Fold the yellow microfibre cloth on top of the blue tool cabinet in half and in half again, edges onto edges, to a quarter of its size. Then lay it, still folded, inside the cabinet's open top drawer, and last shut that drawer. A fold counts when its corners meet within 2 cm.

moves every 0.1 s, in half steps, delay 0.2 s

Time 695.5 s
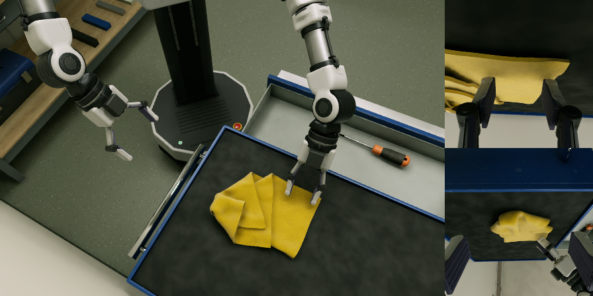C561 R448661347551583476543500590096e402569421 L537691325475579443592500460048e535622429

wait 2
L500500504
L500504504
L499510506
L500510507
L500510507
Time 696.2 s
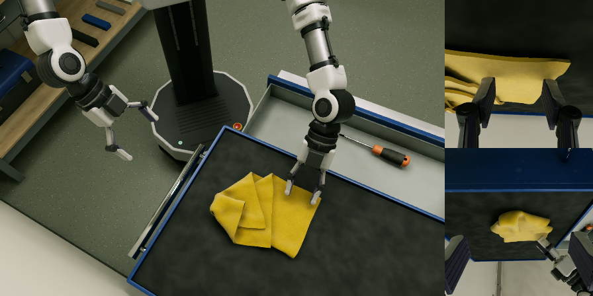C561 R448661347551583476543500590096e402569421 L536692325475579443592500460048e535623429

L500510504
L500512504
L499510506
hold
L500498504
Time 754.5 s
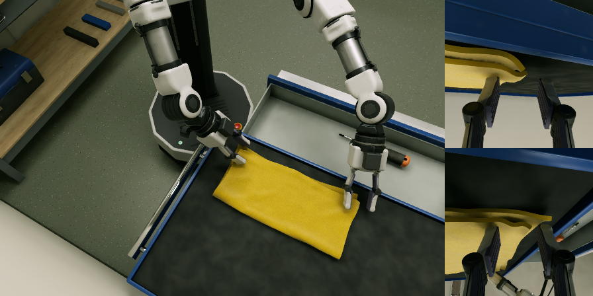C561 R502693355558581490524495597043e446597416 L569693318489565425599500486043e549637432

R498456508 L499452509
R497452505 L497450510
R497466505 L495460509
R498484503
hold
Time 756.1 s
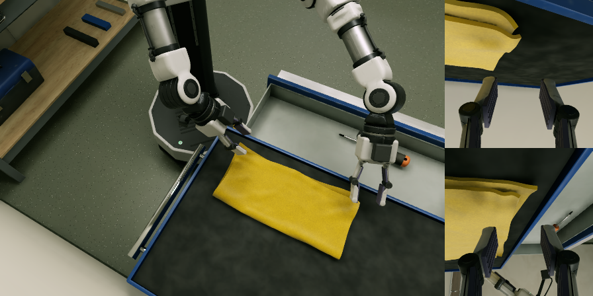C561 R503683357558581491524494597045e446591420 L571683318489565424599500486045e550631433

R426462497498510503506 L468470548522514494504
R421462494498510503500 L463474548522514494500
R420464491498510503509 L462480547522514494500
R419468488498510503500 L456488544519514495500
R418468486498508503510 L453494542516514496503
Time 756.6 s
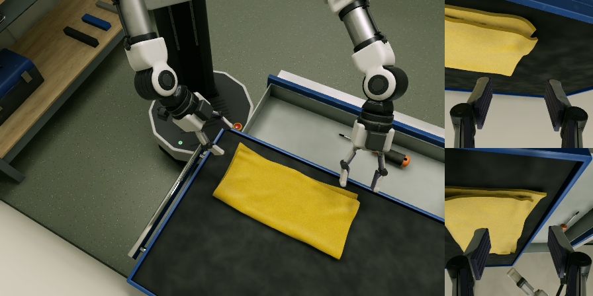C561 R489676355556582486530496595060e438582422 L566678327485574435597499477055e548617434

R418468486498508503500 L451498541514514496500
R418470486498508503509 L449498540512514495500
R418472486498508503500 L448500539512514495500
R417472485498506503508 L446500538512512495503
R417470485498506503500 L447500536511512497500
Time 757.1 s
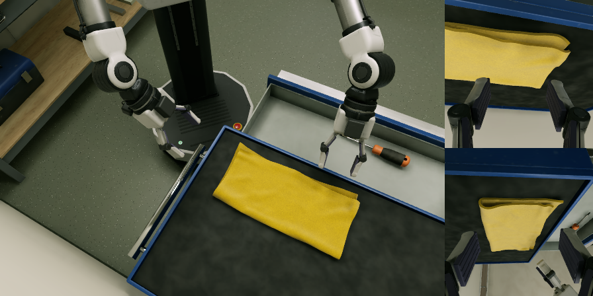C561 R469669351554582480537498593084e422574421 L555677336481583447594499466058e543604437

R420472487498506503505 L450500536511512497500
R437476489499506502500 L462500531508510498500
R458484492 L474500522505508499500
R480490495501504503500 L489500512504504500500
hold
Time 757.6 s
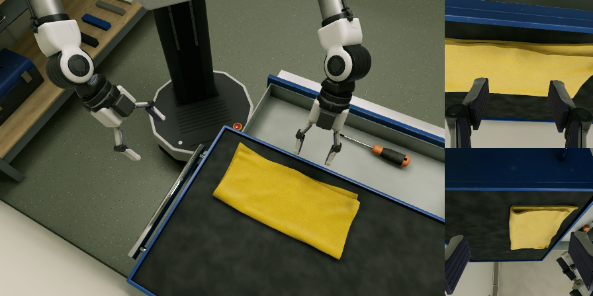C561 R450662347552582477542500591096e404569421 L543678344480587456590499457061e536596438

hold
hold
hold
hold
hold
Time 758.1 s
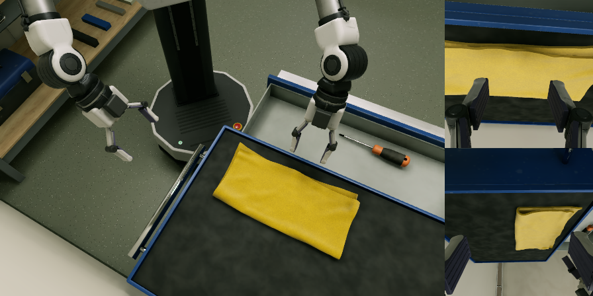C561 R448661346550583476543500590096e402569421 L541678345479588458589500455061e535596438

L502500501
L504500498
hold
hold
hold
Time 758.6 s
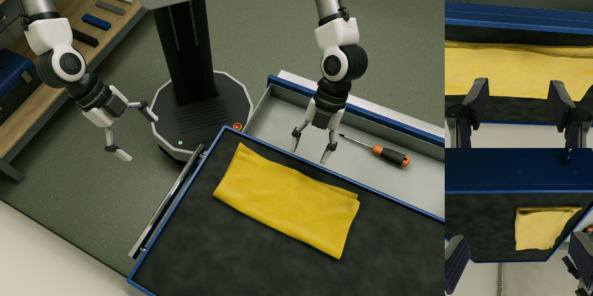C561 R448661346550583476543500590096e402569421 L541678345479588458589500455061e535597438

R500498504 L491502492497500501500
L481508480495502501500
L470516469494502503500
L466520462491502504500
L463522460491502504500
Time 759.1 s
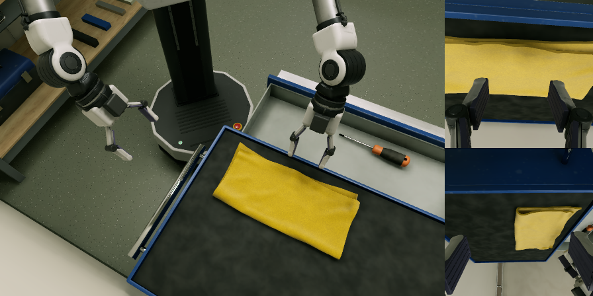C561 R448661347550583476543500590096e402569421 L539679342478587457589500454061e534599437

R501498503 L465524461491504504500
L471522467
L481522477495500501500
L485524482
L487526486497500501500
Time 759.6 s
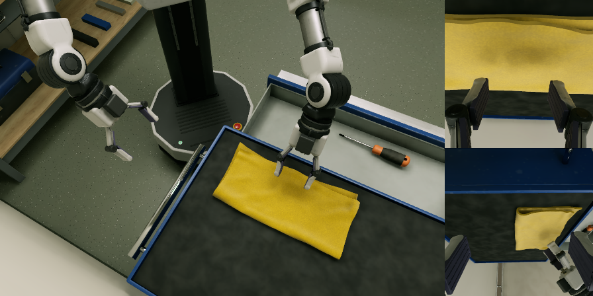C561 R448661346550583476543500590096e402569421 L531685332475585453588500452061e531611432

L490522490
L493516496
L497506501
hold
hold
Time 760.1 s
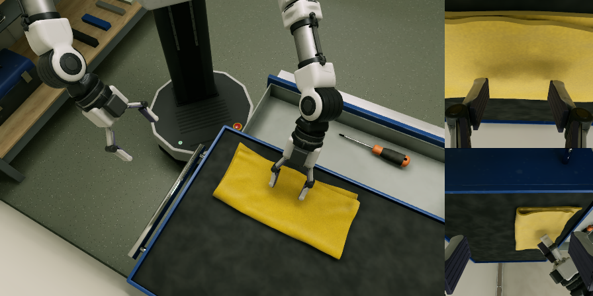C561 R448662346550583476543500590096e402569421 L529691328475584452588500452061e530620429

hold
hold
hold
L501498505
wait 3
L501500505
L501504505
L499510506
L499512506
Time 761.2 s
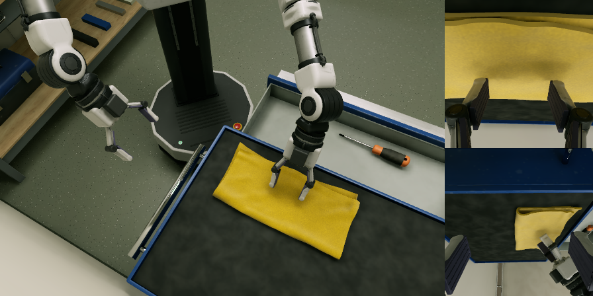C561 R448661346550583476543500590096e402569421 L529691328475584452588499453061e530620429

L499512506
L500510504
L500510504
L500510504
L501510505
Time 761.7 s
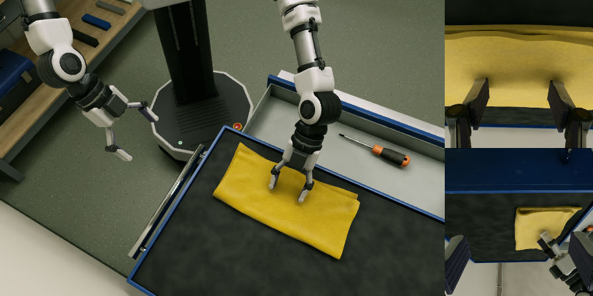C561 R448661346550583476543500590096e402569421 L529694328475584452588499453061e530622429

L501510505
L500510504
L500498504
hold
hold
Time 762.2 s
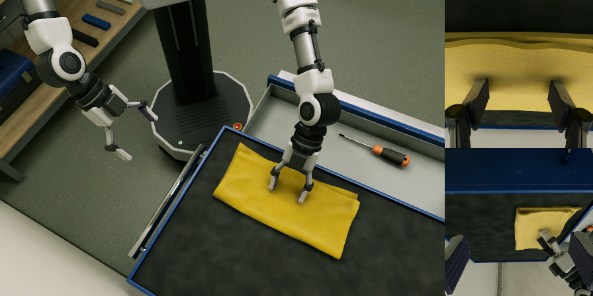C561 R448661347550583476543500590096e402569421 L529695328474584451588499453062e531624428

hold
hold
hold
L500492504
L500482504
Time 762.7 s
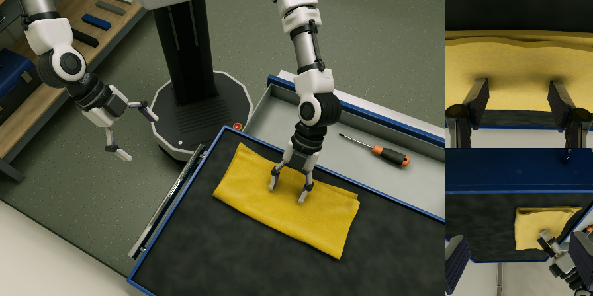C561 R448661347550583476543500590096e402569421 L529695328475584452588499453061e530623429

L500478504
L499482506
L495490509
L492496509
L495498509
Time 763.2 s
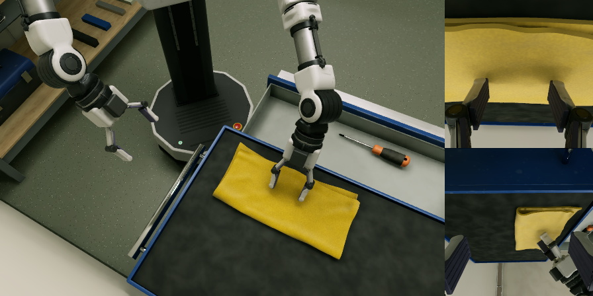C561 R448661346550583476543500590096e402569421 L529692328475584452588499453061e530621429

hold
hold
hold
L500500504
L500506504
L500510504
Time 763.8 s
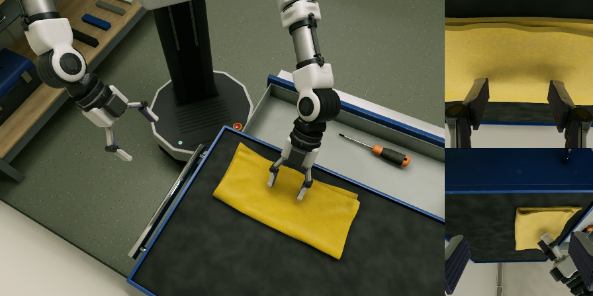C561 R448661346550583476543500590096e402569421 L528692329475584452588499453061e530619429

L500510504
L500510504
L500510507
L500512507
L500512504
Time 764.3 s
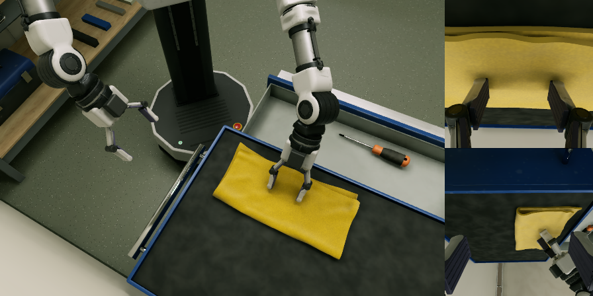C561 R448661346550583476543500590096e402569421 L528695328475584452588499453061e530621429

L500514504
L501498505
hold
hold
L500502504
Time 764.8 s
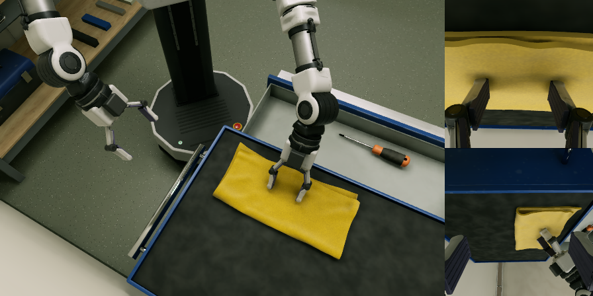C561 R448661347550583476543500590096e402569421 L528695329474584451588499453062e530622429

hold
hold
hold
L499502506500500500490
L499502506500500500490
L500502504500500500490
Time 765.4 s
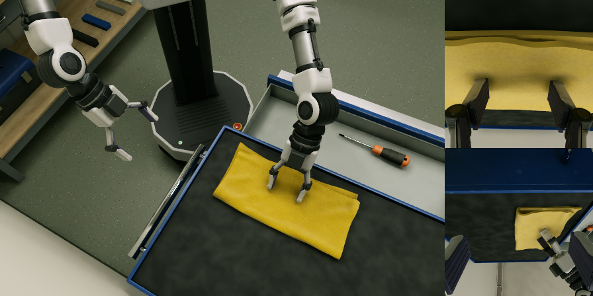C561 R448661347550583476543500590096e403569421 L528695329475584452588499453062e530622429

L500504504
hold
L500504504500500500490
L500504504500500500490
L500506504500500500493
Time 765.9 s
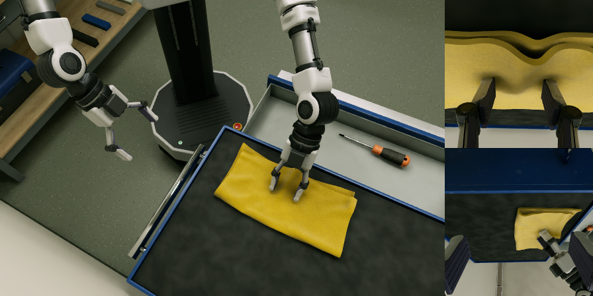C561 R448661347550583476543500590096e402569421 L528695329474584451588499453049e530621429

hold
L500506504502500501490
L500506504503500499490
L501506505501500498492
hold
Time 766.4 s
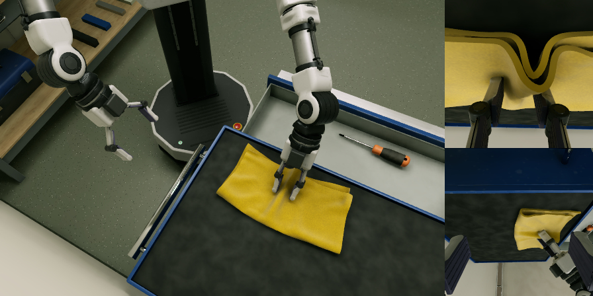C561 R448661347550583476543500590096e403569421 L528695329474583451588500453027e530622429

L499508506500500500490
L500508504502500501490
L500508504502500501493
L501508505500500500493
L500508504500500500495
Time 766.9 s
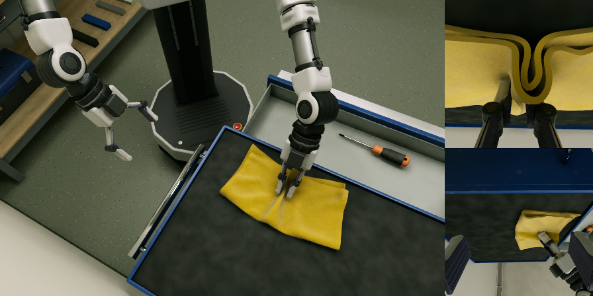C561 R448661347550583476543500590096e403569421 L528695329475584451588499453013e530622429

L499508506500500500495
L499508506502500501495
hold
hold
L499490506
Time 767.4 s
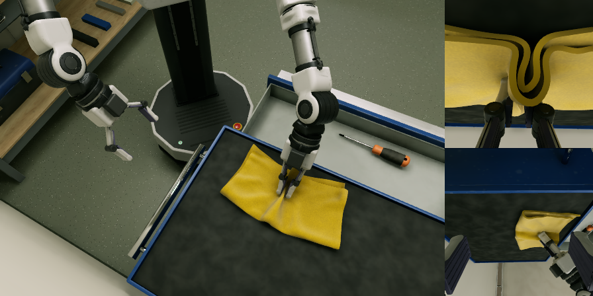C561 R448661347550583476543500590096e403569421 L528695329475583451588499453010e530621429

L498472508
L496448507
L493428508
L490420510
L489422512502498501500
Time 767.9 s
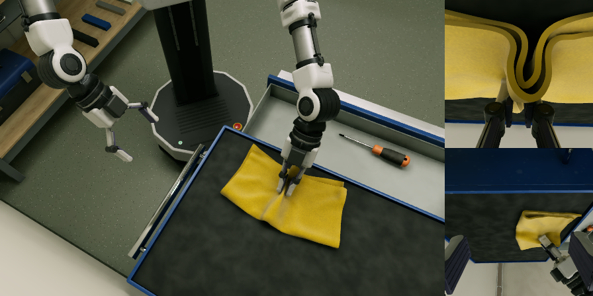C561 R448662346550583476543500590096e402569421 L528690329474584452588500453010e529617429

L483426513
L480432514502498504500
L475436516503498506500
L471440518505498507500
L467442521504498509500
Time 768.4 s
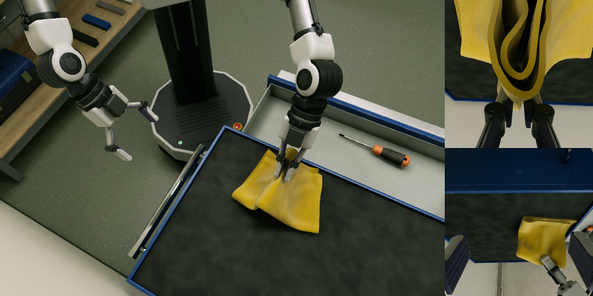C561 R448661346550583476543500590096e402569421 L524672331475584452589501454010e526605433

L466444522504496509500
L464448523506496510500
L460450526506496510500
L457456526505498512500
L456462528505498512500
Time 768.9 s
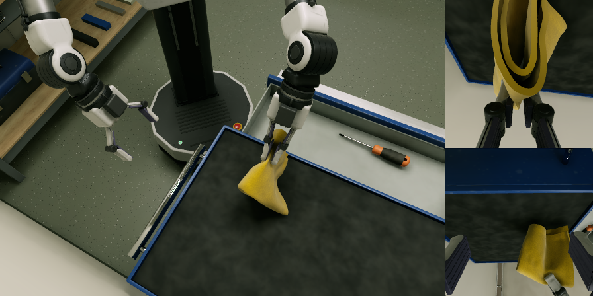C561 R448661346550583476543500590096e402569421 L516658335470584454590508457009e522595437

L454472529505498512500
L454482529505496512500
L451492529506496513500
L454500529506496513500
L463502525506498510500
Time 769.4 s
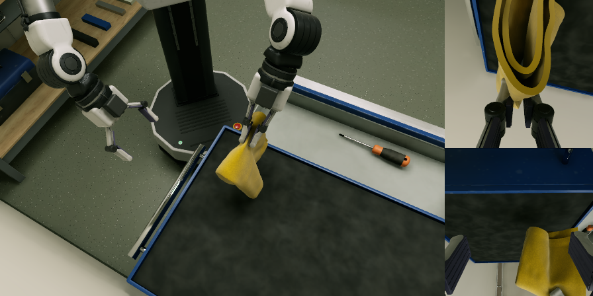C561 R448661346550583476543500590096e402569421 L505650340464582456590518460009e515587441

L476502518
L489498512502500504500
L499498506501500503500
L501498503
hold
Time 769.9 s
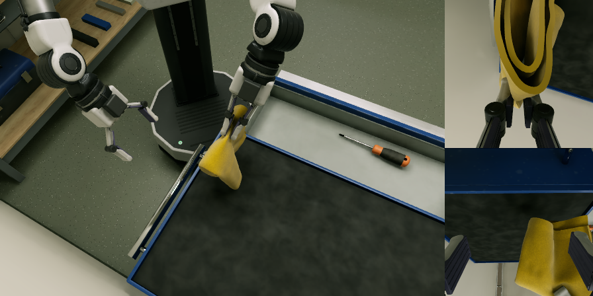C561 R448661346550583476543500590096e403569421 L496650345460582459589525463009e510584443

hold
L501498505
hold
hold
hold
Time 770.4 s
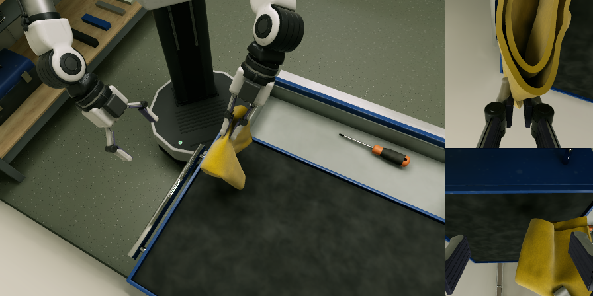C561 R448662346550583476543500590096e402569421 L496650345459581459589526463009e510584443

hold
hold
hold
hold
hold
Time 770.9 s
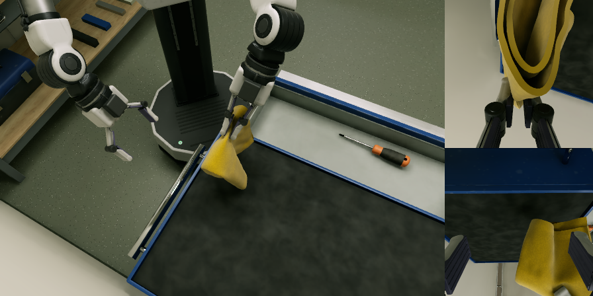C561 R448661346550583476543500590096e402569421 L496650345459581459589526463009e510584443

hold
hold
hold
hold
L502500504
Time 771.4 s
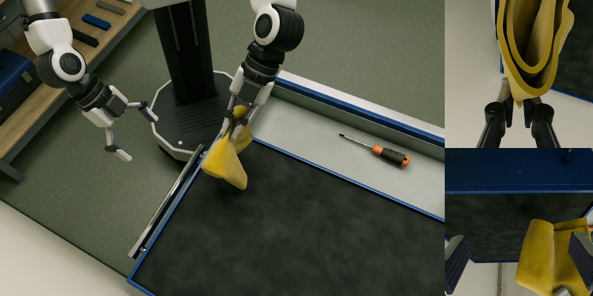C561 R448661346550583476543500590096e402569421 L496650345459581459589526463009e510584443

L502514504499500502500
L505530503
L512548500500498504500
L521554496501498505500
L531558490501498505500
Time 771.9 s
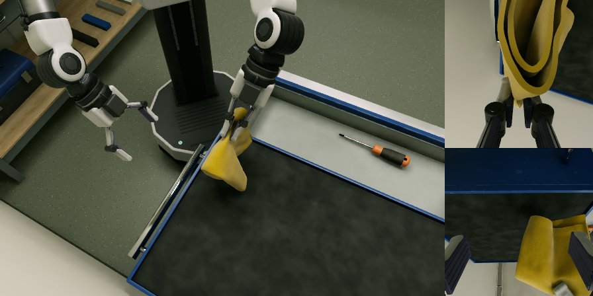C561 R448661347550583476543500590096e402569421 L497653345458581459589526463009e510585443

L539552488501500505500
L545548486
L547544486
L551540483
L551538483
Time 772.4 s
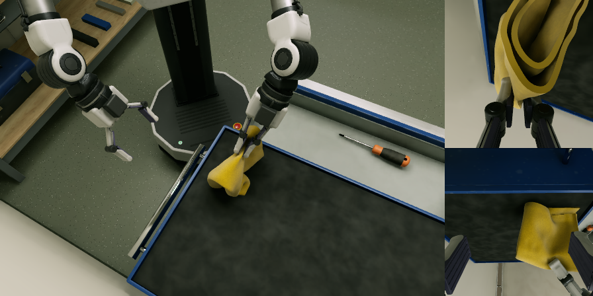C561 R448662346550583476543500590096e402569421 L504667341455580460588531463009e518594437

L551538483
L551540483
L554536482497498498500
L555534481494498494500
L557530482492498491500
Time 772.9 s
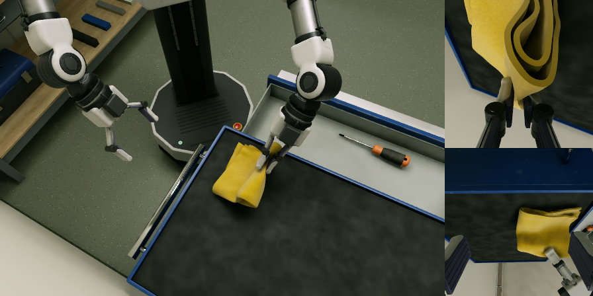C561 R448661346550583476543500590096e402569421 L517677336455580460588531463009e528607432

L557530482490498490500
L559526481487498490500
L557526482486496492500
L546518487487496495500
L531510495489498496500
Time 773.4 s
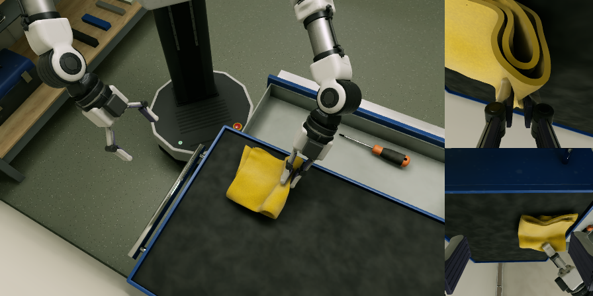C561 R448661347550583476543500590096e402569421 L531685331460580454590523462009e536619430

L516502500
hold
hold
hold
hold
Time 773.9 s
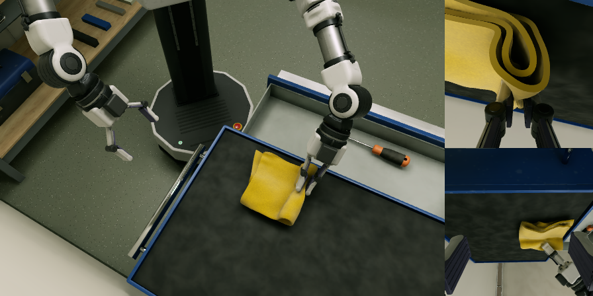C561 R448661347550583476543500590096e402569421 L538688328463577448591518462009e539623430

hold
hold
L497498505
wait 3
L507496504497498498500
L518492501494496499500
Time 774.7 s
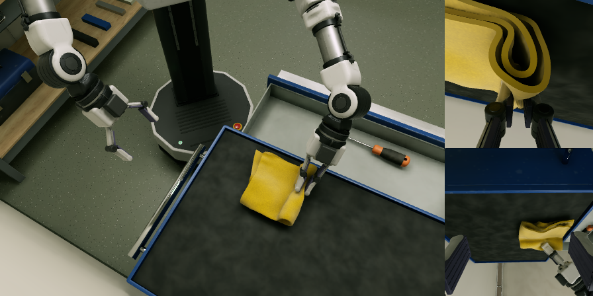C561 R448661346550583476543500590096e402569421 L538689328463577448591518462009e539623430

L529488498491494499500
L534490497489494499500
L537492496489492496500
L538494494489492496500
L538496494489490496500
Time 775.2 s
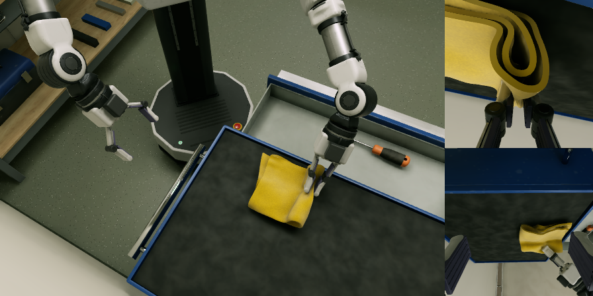C561 R448661347550583476543500590096e402569421 L543687326466574443592515464009e541622431

L535498495489492496500
L528498495491492495500
L519500499
L510500503
L504498505498498499500
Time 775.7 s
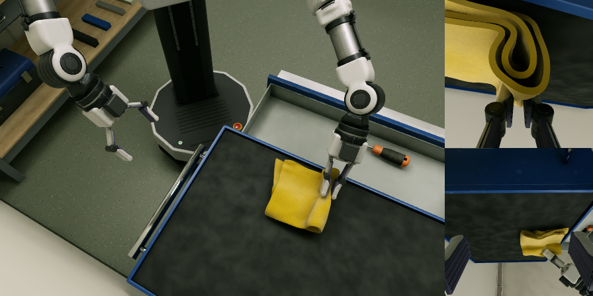C561 R448661346550583476543500590096e402569421 L552687324472571435595509470009e544623432

hold
hold
L488484509501502498500
L477470512
L468454516503504499500
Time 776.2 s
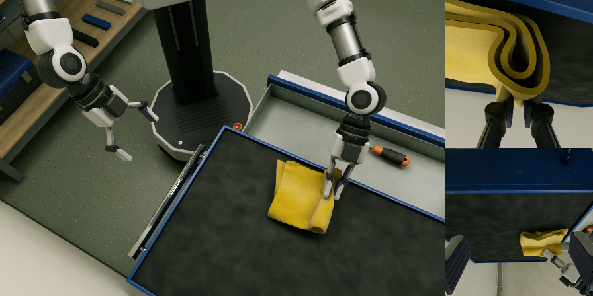C561 R448661347550583476543500590096e402569421 L553687324473570434595508470009e545623432

L460446521504504500500
L457444524505506499500
L453446522504506500500
L453448522
L452448523501504503500
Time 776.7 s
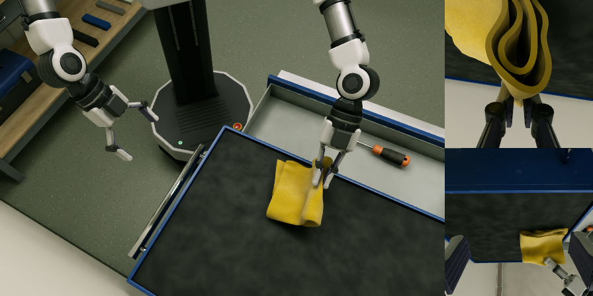C561 R448661347550583476543500590096e402569421 L544676327472572437594508467009e540610434

L448450526500506504500
L448452526
L447454525500504504500
L447454525501504505500
L446458527501506505500
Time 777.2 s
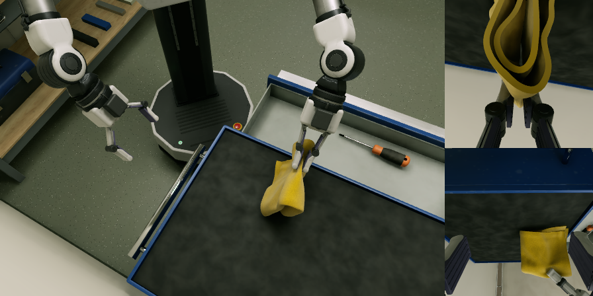C561 R448661347550583476543500590096e402569421 L532664332468572438593511465009e533597438

L443462527501506505500
L440468528502504508500
L437472529503504511500
L438478531503504511500
L436482530502504513500
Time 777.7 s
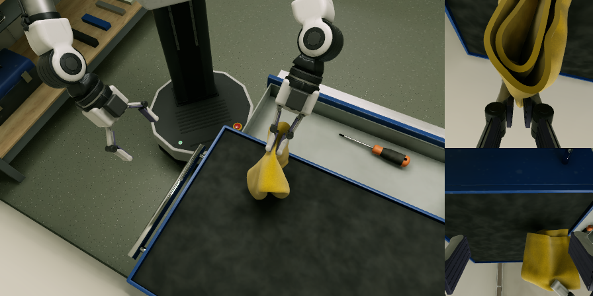C561 R448661346550583476543500590096e402569421 L518655338463571440591516462009e524586442

L436484530502504513500
L439484530503504511500
L451486525504504509500
L466490520503502506500
L484494512
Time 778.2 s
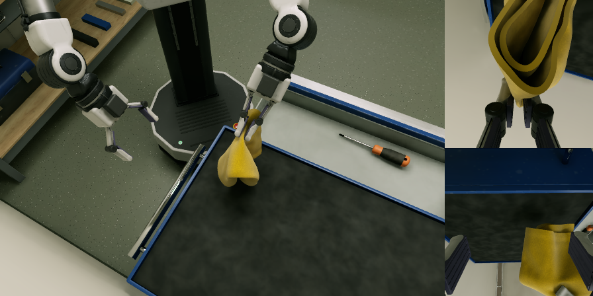C561 R448662346550583476543500590096e403569421 L502651344455569443588525460008e514580446

hold
hold
hold
L501498503499500502500
hold
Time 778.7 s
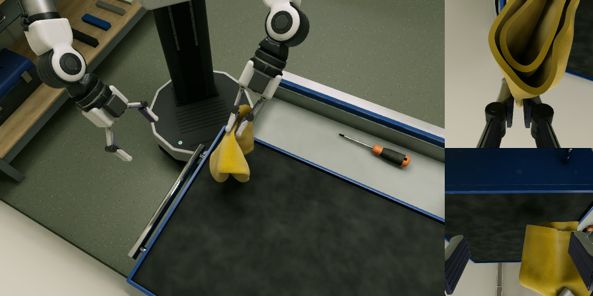C561 R448662346550583476543500590096e403569421 L499650346454568444588527460008e511578447

hold
hold
hold
L502498504
L503498502
